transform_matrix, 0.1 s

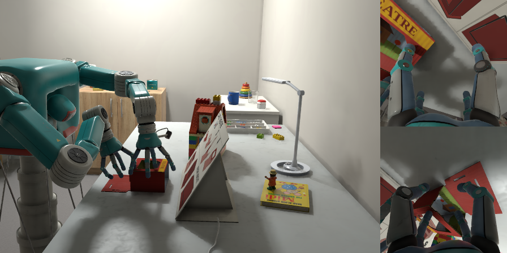R 360 -87 75, 41 0 -91, -13 99 -6, 72, tips 0 -43 123, 42 0 123, 0 43 123, -43 0 122. L 477 -149 108, 13 -14 -98, 99 -1 13, 126, tips 0 73 123, 73 0 123, 0 -73 123, -73 0 123. Base. Camera 644 -1297 538, -4 97 -23, 100 4 2
right matrix: -0.902 -0.130 0.411 0.360 -0.144 0.990 -0.003 -0.087 -0.406 -0.062 -0.912 0.075; gripper: 0.072; thumb: 0.000 -0.043 0.123; index: 0.042 0.000 0.123; middle: 0.000 0.043 0.123; ring: -0.043 0.000 0.122
left matrix: 0.026 0.991 0.131 0.477 0.990 -0.007 -0.141 -0.149 -0.139 0.134 -0.981 0.108; gripper: 0.126; thumb: 0.000 0.073 0.123; index: 0.073 0.000 0.123; middle: 0.000 -0.073 0.123; ring: -0.073 0.000 0.123
base: 0.000 0.000 0.000

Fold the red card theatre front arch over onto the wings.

right matrix: -0.903 -0.130 0.410 0.360 -0.144 0.990 -0.003 -0.087 -0.406 -0.062 -0.912 0.075; middle: 0.000 0.042 0.123; ring: -0.043 0.000 0.123
left matrix: 0.025 0.991 0.132 0.482 0.990 -0.007 -0.141 -0.146 -0.139 0.134 -0.981 0.122; thumb: 0.000 0.073 0.124; index: 0.072 0.000 0.123; middle: 0.000 -0.073 0.124
